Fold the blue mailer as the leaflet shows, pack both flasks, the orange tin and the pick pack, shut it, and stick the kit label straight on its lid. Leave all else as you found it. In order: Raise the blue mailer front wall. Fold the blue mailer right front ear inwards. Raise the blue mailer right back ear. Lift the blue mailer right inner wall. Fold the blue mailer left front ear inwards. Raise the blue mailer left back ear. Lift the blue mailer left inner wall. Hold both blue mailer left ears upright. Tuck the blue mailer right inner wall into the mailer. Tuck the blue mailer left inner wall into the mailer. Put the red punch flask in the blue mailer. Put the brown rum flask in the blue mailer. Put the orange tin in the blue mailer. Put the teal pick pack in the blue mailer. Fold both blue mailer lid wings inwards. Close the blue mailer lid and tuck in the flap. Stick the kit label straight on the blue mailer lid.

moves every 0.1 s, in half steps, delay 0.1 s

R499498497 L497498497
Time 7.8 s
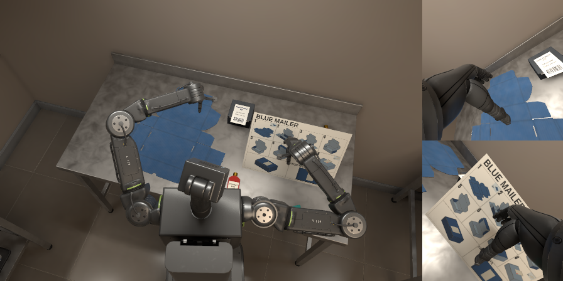C560 R583812412500600500502500600080t513490603i518589604m503590605r489590602l476588586e623790328 L490790463500600500498500400081t513510603i518411604m503410605r489410602l476412586e423741401

R499494497 L499494497
R499482497e499484502 L499484497e502486501
R496466499e499466502 L498468499e502468501
R496450499e501450503 L496450499e500452500
R497436497e501444504 L497436497e500446500
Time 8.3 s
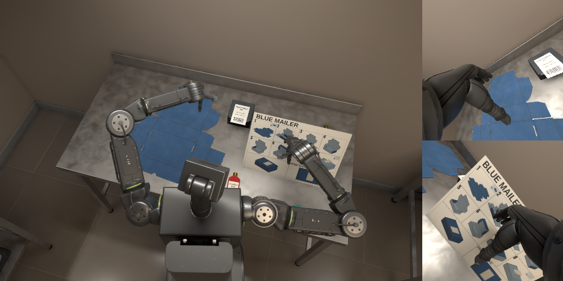C560 R583810412500600500502500600080t513490603i518589604m503590605r489590602l476588586e623788328 L490788463500600500498500400081t513510603i518411604m503410605r489410602l476412586e423739401

R499434497e501444504 L497434497e500446500
R499436497e501444504 L499436497e502446501
R498444499e501444503 L498444499e502448501
R498448499e499446502 L499448497e502448501
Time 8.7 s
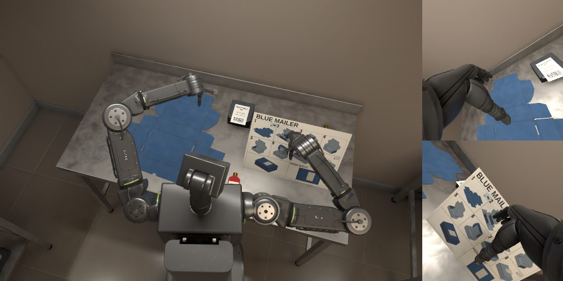C560 R583798411500600500502500600080t513490603i518589604m503590605r489590602l476588586e623776328 L490776463500600500498500400081t513510603i518411604m503410605r489410602l476412586e424728401

R498446499e499446502 L497448497e500448500
R497446497e499446502 L497446497e500448500
R497446497e500448500 L497448497e499450502
R497454497e501448498 L497454497e501450503
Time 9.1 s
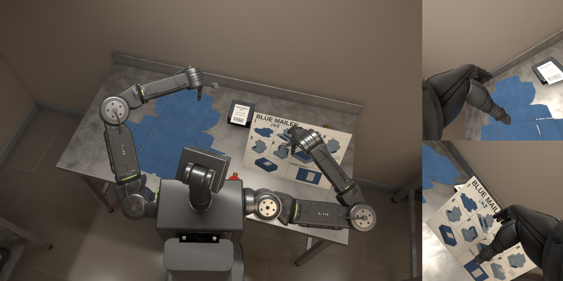C560 R583789412500600500502500600080t513490603i518589604m503590605r489590602l476588586e623767328 L490767463500600500498500400081t513510603i518411604m503410605r489410602l476412586e423719400

R499466497e499456497 L497466497e501458504
hold
hold
L498498499
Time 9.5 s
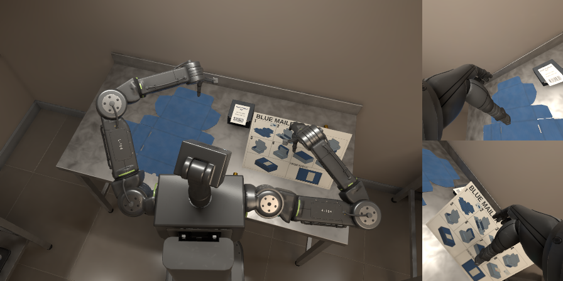C560 R583784411500600500502500600080t513490603i518589604m503590605r489590602l476588586e623761327 L490762462500600500498500400081t513510603i518411604m503410605r489410602l476412586e423713401

hold
hold
hold
hold
B500503498
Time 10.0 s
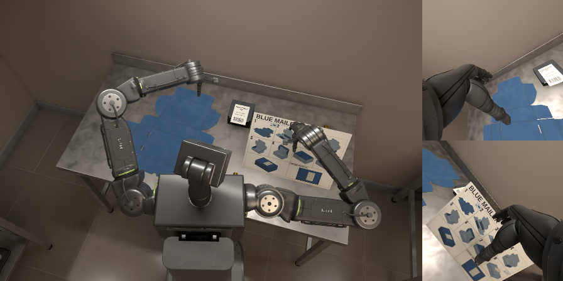C560 R583784412500600500502500600080t513490603i518589604m503590605r489590602l476588586e623762328 L490762463500600500498500400081t513510603i518411604m503410605r489410602l476412586e423713401

B499511494
B498522487
B498533481
B498543476
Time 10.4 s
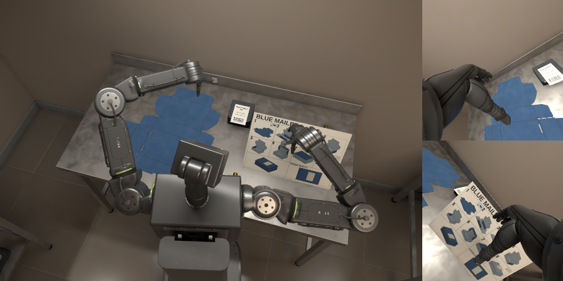C560 R579784408499600500505500600080t513490603i518589604m503590605r489590602l476588586e615761323 L488762462499600500495500400081t513510603i518411604m503410605r489410602l476412586e417713403

B498552471
B497559467
R498498499 B497564464
B497567462
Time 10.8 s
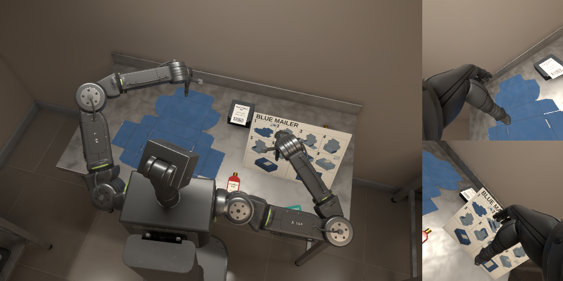C560 R562784400500600500514500599080t513490603i518589604m503590605r489590602l476588586e591761312 L476762462500600500486500401081t513510603i518411604m503410605r489410602l476412586e402713409

B498570460
B498570460
B497569461
B497565463
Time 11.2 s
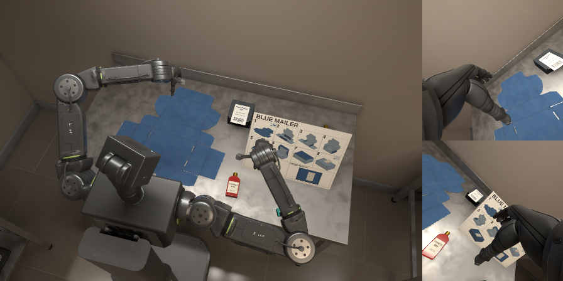C560 R541783392500600500526500597080t513490603i518589604m503590605r489590602l476588586e560761301 L463762463500600500475500403081t513510603i518411604m503410605r489410602l476412586e384713419

B497561466
B498554470
B498546474
B498537479
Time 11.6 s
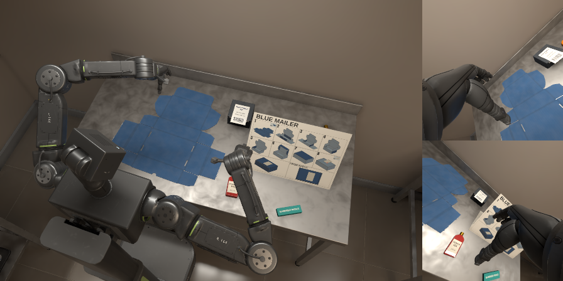C560 R524783387500600500534500594080t513490603i518589604m503590605r489590602l476588586e535762295 L453761465500600500466500406081t513510603i518411604m503410605r489410602l476412586e371713429

B498527484
B499517490
hold
hold
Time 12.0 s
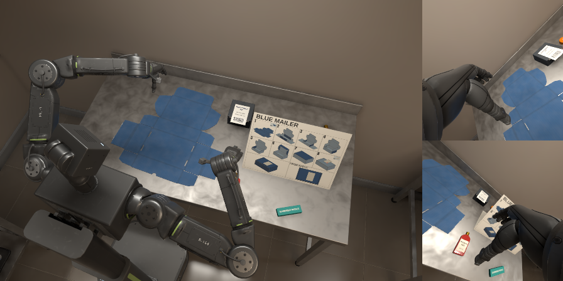C560 R518783385500600500537500593080t513490603i518589604m503590605r489590602l476588586e526762293 L449762466500600500463500407081t513510603i518411604m503410605r489410602l476412586e366713432

hold
hold
hold
hold
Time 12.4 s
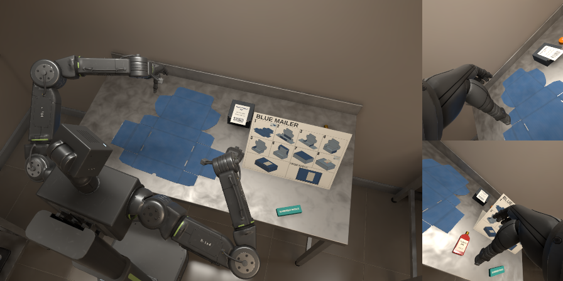C560 R519784385500600500537500593080t513490603i518589604m503590605r489590602l476588586e526762293 L451762466500600500463500407081t513510603i518411604m503410605r489410602l476412586e366713432

hold
Li499500500m500508500r500503501
Li497500500m500529494r500520500l501510505
Li496500500m501546476r501549484l504536503
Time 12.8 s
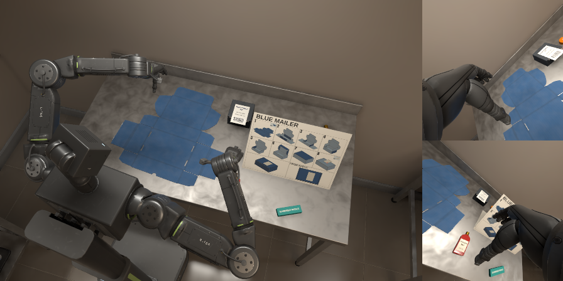C560 R519784385500600500537500593080t513490603i518589604m503590605r489590602l476588586e526762293 L450762466500600500463500407081t513510603i516411604m503423604r489417603l477414587e366713432

Li496500500m502540464r502550462l506553484
Lm503521469r501529458l504541461
Lr501508474l501516465
Lm500502494l500500482
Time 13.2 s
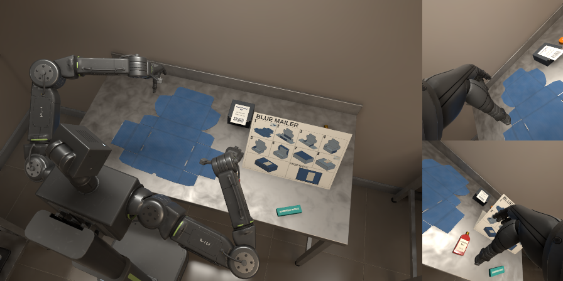C560 R519784385500600500537500593080t513490603i518589604m503590605r489590602l476588586e526762293 L450762466500600500463500407061t513511603i513412604m505463567r491466561l482468557e366713432

Lm500501495l500499494
Lr500500496l501500497
Ri499500500m500492500r500497501
Ri497500500m500471494r500480500l501490505 Lr500500498
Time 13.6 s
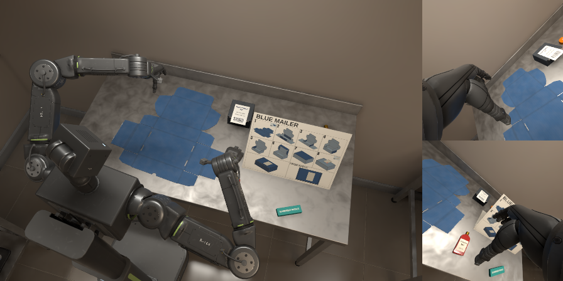C560 R519784385500600500537500593080t513490603i518589604m503588605r489589602l476588586e526762293 L450762466500600500463500407060t513511603i513412604m505464563r491466557l482467551e366713432

Ri496500500m501454476r501451484l504464503 Lr500500499
Ri496500500m502460464r502450462l506447484
Rm502479469r502470458l504459462
Rl502483464
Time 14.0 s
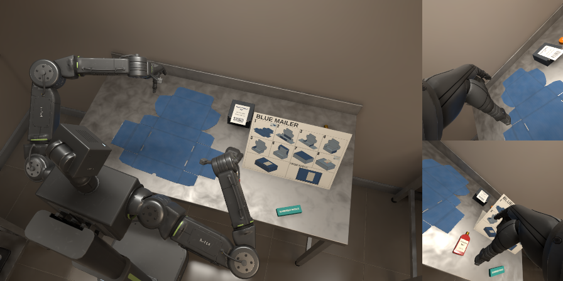C560 R519784385500600500537500593061t513490603i513589604m505538571r491534568l482533571e526762293 L450762466500600500463500407060t513511603i513412604m505464562r491467556l482467550e366713432

Rm500498494l500500480
Rm500499495l501500496
Rr500500496l500501498
R498500499r500500498l500500498
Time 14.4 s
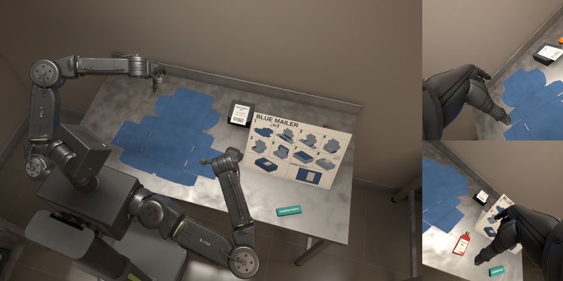C560 R519784385500600500537500593060t513489603i513589604m505536563r492533558l482532552e526762293 L450762466500600500463500407060t513511603i513412604m505464562r491467556l482467550e366713432

R498504499500502500500r500500498l500500499
R499508497501504503500l500500499
R501514498501506504500e499518497
R500520500502506505500e497524501
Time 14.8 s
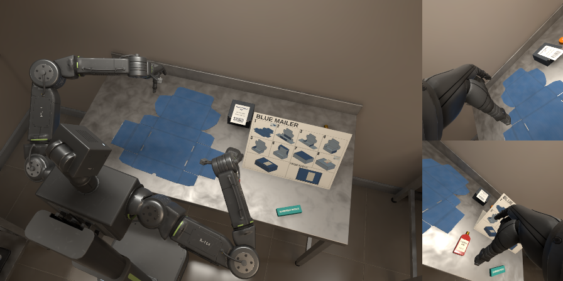C560 R519785385498600500539500592060t513489603i513589604m505536562r492533556l482533550e526762292 L450762466500600500463500407060t513511603i513412604m505464562r491467556l482467550e366713432

R499526502502508507500e498528506
R496532505502508507500e499530504
R493538508503508510500e497536508
R487544512503508510500e498542512
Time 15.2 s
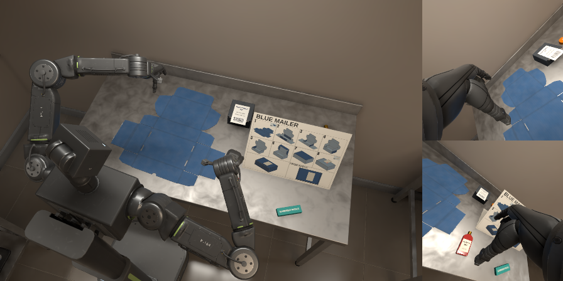C560 R519791386494600501543501590060t513489603i513589604m505536562r492533556l482533550e525768293 L450762466500600500463500407060t513511603i513412604m505464562r491467556l482467550e366713432

R480546518504506512500e497550514
R472548524506506513500e496552522
R463550531505502515500e498554529
R452550538505500515500e499556538
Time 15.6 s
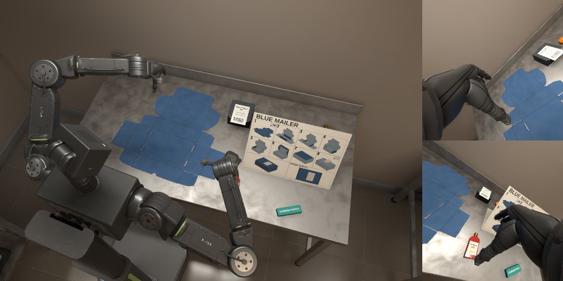C560 R515799390487599504546503589060t513489603i513589604m505536562r492533556l482533550e525776296 L450762466500600500463500407060t513511603i513412604m505464562r491467556l482467550e366713432

R440550546506496513500e502556548
R430546553506494513500e502556558
R419542558507490511500e503552567
R410534561507486509500e502546575
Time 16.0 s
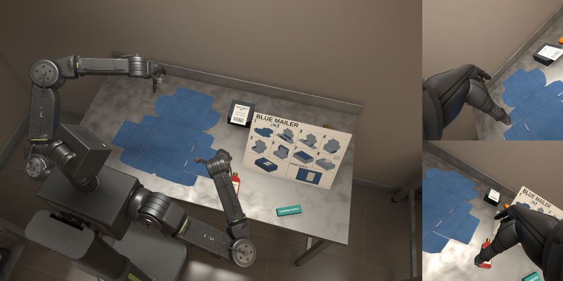C560 R504807399479598506543504590060t513489603i513589604m505536562r492533556l482533550e525785306 L450762466500600500463500407060t513511603i513412604m505464562r491467556l482467550e366713432

R401528562509482505500e504540582
R395522560508478503500e506530587
R393520555508476501500e505518591
R393516548508474496500e507506592
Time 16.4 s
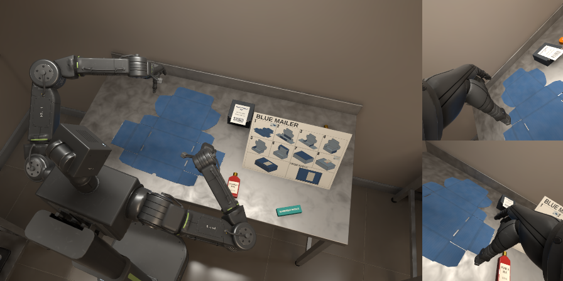C560 R487812409476597507532501595060t513489603i513589604m505536562r492533556l482533550e526791320 L450762466500600500463500407060t513511603i513412604m505464562r491467556l482467550e366713432

R398514541507472492500e507496592
R405512533507472488500e508484590
R412510525505474485500e509476586
R423510519505474485500e505468580
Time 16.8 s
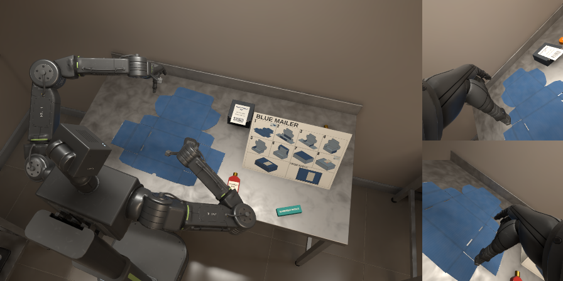C560 R471815416482598507517496598060t513489603i513589604m505536562r492533556l482533550e527790336 L450762466500600500463500407060t513511603i513412604m505464562r491467556l482467550e366713432

R435512510504476482500e506464572
R447514506505478481500e504460565
R459514502503482480500e503458561
R470514500502484482500e503460550
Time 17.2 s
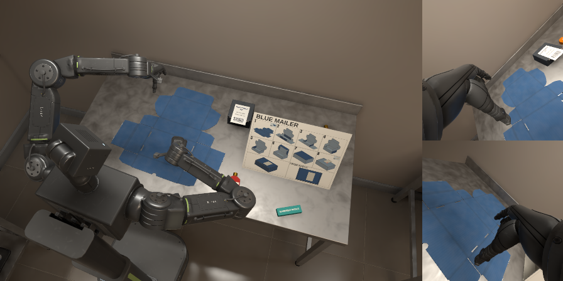C560 R462817417492599508503492600060t513489603i513589604m505536562r492533556l482533550e527783348 L450762466500600500463500407060t513511603i513412604m505464562r491467556l482467550e366713432

R479512499502486484500e502462541
R486510497504488484500e501466532
R491508497503490486500e501470526
R495508496502492490500e499476519
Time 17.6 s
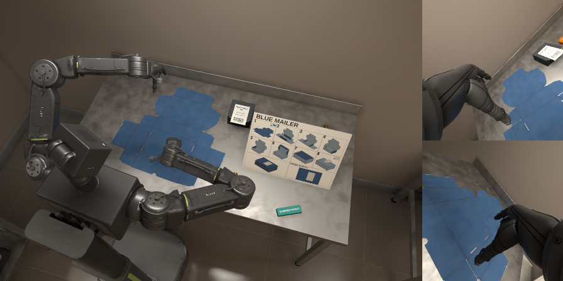C560 R459820417501600510495490599060t513489603i513589604m505536562r492533556l482533550e527777354 L450762466500600500463500407060t513511603i513412604m505464562r491467556l482467550e366713432

R497504497500496494500e500484513
hold
hold
hold
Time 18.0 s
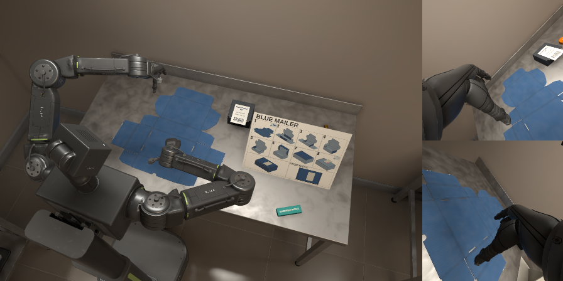C560 R459820417503599510493490599060t513489603i513589604m505536562r492533556l482533550e528775356 L450762466500600500463500407060t513511603i513412604m505464562r491467556l482467550e366713432

hold
hold
R497498497
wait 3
R481514493t500504501i500492501 L496526492500514500500
R464528487t500508501i500486494 L493556489500530500500
R444550479t500510497i500485489 L489596483500550500500
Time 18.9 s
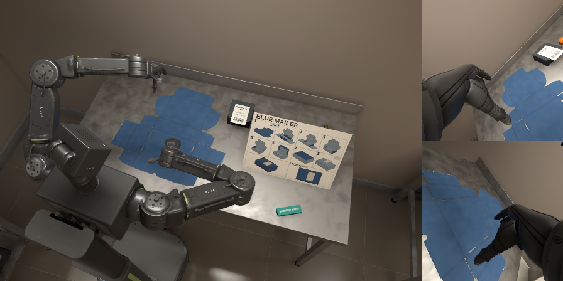C560 R458821416503599510493490599055t513492604i513583605m505536562r492533556l482533550e526777357 L450764466500600500459500409060t513511603i513412604m505464562r491467556l482467550e364715433

R428562476t500512491i501489488e458552546 L486622480501564498500e457566537
R417572472498498499500t500512487i501492493e451516582 L486638476499572497500e457578537
R413572470t500510490i500497497e437458626 L484646473498576499500e462584535
R429562474t500504494i500498499e427420642 L485646471498576499500e469590531
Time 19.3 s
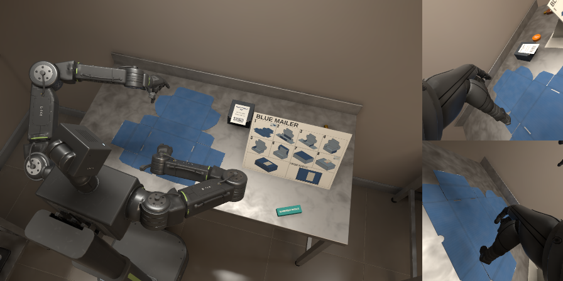C560 R446832412503599509493491599031t513508594i514567592m505536562r492533556l482533550e518781369 L449784462500600500429500429060t513511603i513412604m505464562r491467556l482467550e357727439

R448548479t500503498e422414627 L486648474501576498500e479592529
R471530487499500497500t500502499e443440581 L487648472501576498500e487596523
Re469468540 L487646472501578498500e495600519
L489646472499578497500
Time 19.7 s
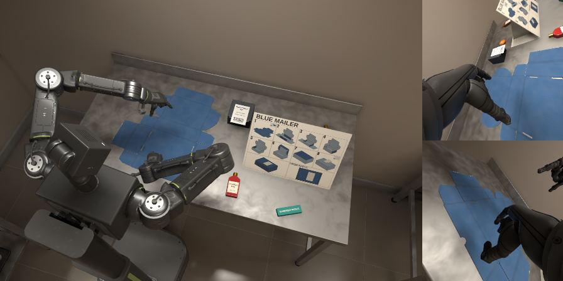C560 R437840409504599510492491599026t513512591i513566591m505536562r492533556l482533550e507770386 L446809458499600500406499467060t513511603i513412604m505464562r491467556l482467550e354742443

L491642473499574497500
L491626478501564498500
L492600482501552498500
L494560487501532498500
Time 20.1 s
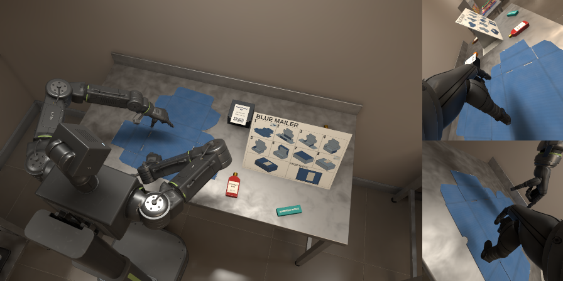C560 R437840409504599509492491599025t513513590i513566591m505536562r492533556l482533550e507770386 L445833454500600500400500509060t513511603i513412604m505464562r491467556l482467550e355762444

L496528492501516498500
hold
hold
hold
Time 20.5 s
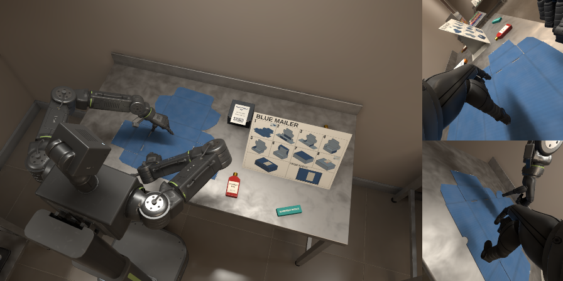C560 R437840409504599509492491599025t513513590i513566591m505536562r492533556l482533550e507770386 L444838453501600500402501519060t513511603i513412604m505464562r491467556l482467550e355766444

hold
hold
L499498496
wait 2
L499498497
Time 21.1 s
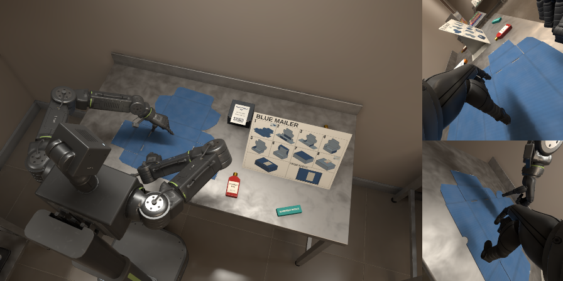C560 R437840409504599509492491599025t513513590i513566591m505536562r492533556l482533550e507770386 L444838453501600500402501519060t513511603i513412604m505464562r491467556l482467550e355766444

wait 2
R503540497 L501536496e513520498
R506582496e493550491 L504576495e525544494
R507616494e491572484 L507608494
R508616495e493584468 L508608496
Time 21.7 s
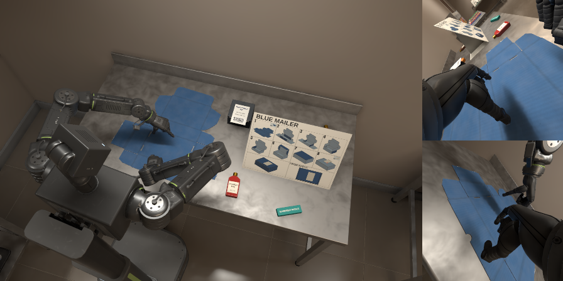C560 R438851409504600509492491599026t513513590i513566591m505536562r492533556l482533550e506777385 L445848453500600499402501519060t513511603i513412604m505464562r491467556l482467550e358771443

R507584494e499568468 L504578495
R504544495e502540477
R499512496502500501500e503512492
L499500497
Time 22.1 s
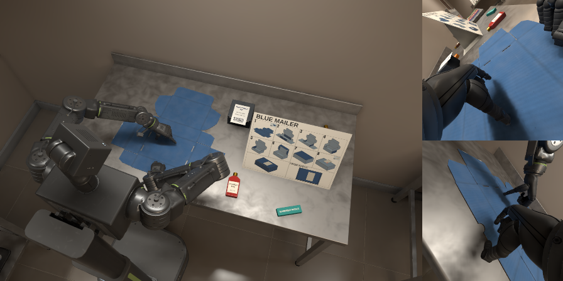C560 R439862409504599509492491599026t513513590i513566591m505536562r492533556l482533550e506786381 L446858452501600500402501519060t513511603i513412604m505464562r491467556l482467550e361778441

hold
hold
R501500498
R501502498e503508491
R501504498e505514485
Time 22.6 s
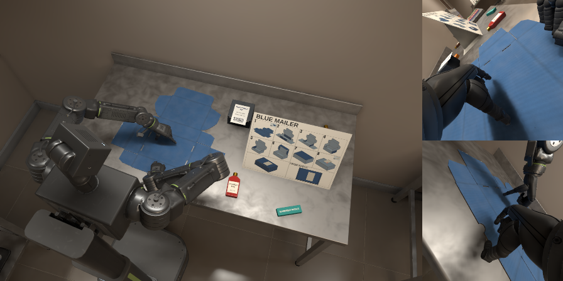C560 R439862409504599510492491599026t513513590i513566591m505536562r492533556l482533550e506786381 L446858452501600500402501519060t513511603i513412604m505464562r491467556l482467550e361778441

R498506499e507518481
R499506497e505516485
R501506498
R501506498
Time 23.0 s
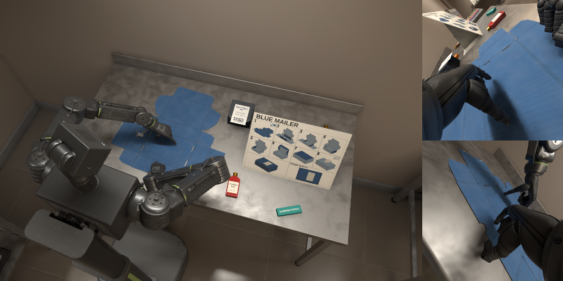C560 R438863408504599509492491599026t513513590i513566591m505536562r492533556l482533550e507789378 L446858452501600500402501519060t513511603i513412604m505464562r491467556l482467550e361778441

R500506500e503510491
R498506499e503514486
R499506497e504518482
R499506497e504514484
